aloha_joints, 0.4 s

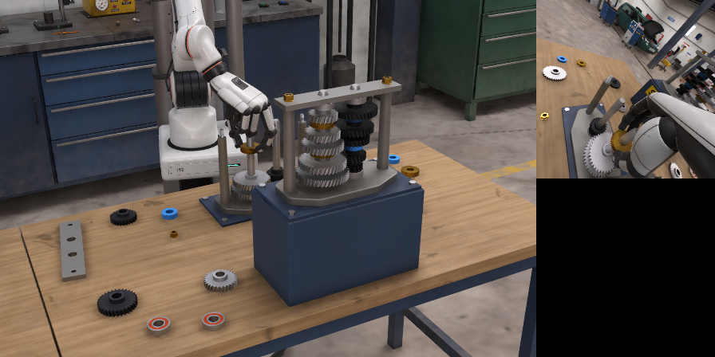R joints -1 -13 127 24 59 -92, 467 130 978, 0 0 -100, 56 83 0, 42, tips 22 34 176, 34 97 178, 9 97 177, -15 61 79, -31 60 72. Torso joints 425. Base. Camera 2159 -73 1676, -90 13 -43, 16 99 -2
[-0.021, -0.225, 2.209, 0.414, 1.032, -1.613, 0.30, 0.022, 0.034, 0.176, 0.034, 0.097, 0.178, 0.009, 0.097, 0.177, -0.015, 0.061, 0.079, -0.031, 0.060, 0.072, 0.425, 0.000, 0.000, 0.000]

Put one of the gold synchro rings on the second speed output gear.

[-0.020, -0.215, 2.226, 0.437, 1.007, -1.630, 0.19, 0.024, 0.067, 0.166, 0.032, 0.078, 0.173, 0.009, 0.081, 0.172, -0.014, 0.061, 0.080, -0.031, 0.059, 0.072, 0.425, 0.000, 0.000, 0.000]
